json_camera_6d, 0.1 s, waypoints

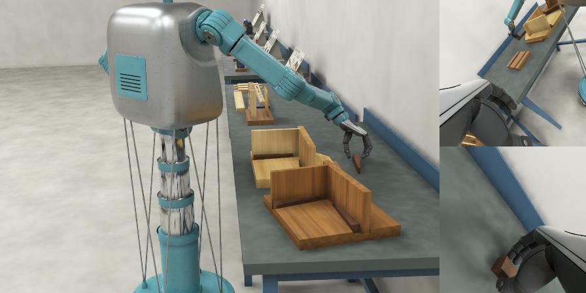R 519 33 2001, -1 100 4, 99 1 -16, 36, tips 15 21 124, 21 72 126, 5 72 125. L -204 -299 2515, 3 95 30, -94 -7 33, 52, tips 16 -13 124, 21 -80 125, 4 -80 125. Base. Camera 679, -4 -95 -30
{"right": {"position": [0.519, 0.033, 2.001], "rotation": [0.159, -0.039, 0.987, 0.987, 0.013, -0.158], "gripper": 0.036, "thumb": [0.015, 0.021, 0.124], "index": [0.021, 0.072, 0.126], "middle": [0.005, 0.072, 0.125]}, "left": {"position": [-0.204, -0.299, 2.515], "rotation": [-0.336, 0.295, -0.895, -0.941, -0.070, 0.330], "gripper": 0.052, "thumb": [0.016, -0.013, 0.124], "index": [0.021, -0.080, 0.125], "middle": [0.004, -0.080, 0.125]}, "base": [0.000, 0.000, 0.000]}

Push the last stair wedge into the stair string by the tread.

{"right": {"position": [0.519, 0.037, 2.002], "rotation": [0.149, -0.048, 0.988, 0.989, 0.012, -0.149], "gripper": 0.011, "thumb": [0.015, 0.034, 0.124], "index": [0.021, 0.058, 0.126], "middle": [0.005, 0.060, 0.125]}, "left": {"position": [-0.204, -0.298, 2.514], "rotation": [-0.336, 0.295, -0.895, -0.941, -0.070, 0.330], "gripper": 0.052, "thumb": [0.016, -0.013, 0.124], "index": [0.021, -0.080, 0.125], "middle": [0.004, -0.080, 0.125]}, "base": [-0.001, 0.000, -0.001]}
